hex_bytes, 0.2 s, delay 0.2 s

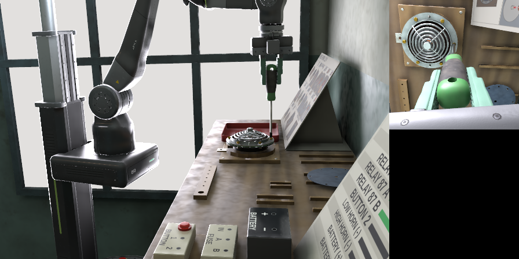R 211 155 1226, 0 100 1, 100 0 -2, 31. Base. Camera 378, -1 23 97, 100 4 0

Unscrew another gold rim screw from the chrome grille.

8018137F88037FC300CE2800800800
